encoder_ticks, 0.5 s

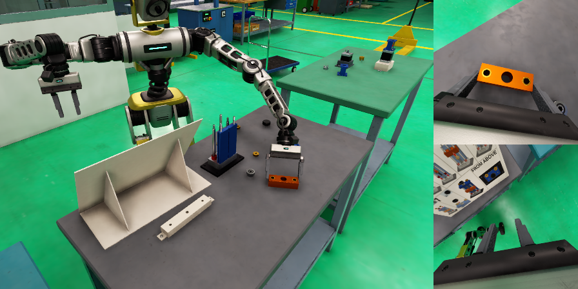R joints 109 81 -91 116 -84 98 -145, 377 -366 293, 14 0 -99, 0 -100 0, 40. L joints 72 30 -108 32 -38 33 122, 676 300 26, 55 -34 -77, -53 -85 0, 108. Torso joints 427. Base. Camera 1321 -249 703, -77 33 -55, 39 92 0
3291,2972,1013,3364,1093,3167,394,40,2869,2388,822,2409,1621,2424,3441,108,427,0,0,2048

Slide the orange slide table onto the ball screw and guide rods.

3291,2972,1013,3364,1093,3167,394,40,2965,2562,837,2659,1590,2561,3300,98,427,0,0,2048
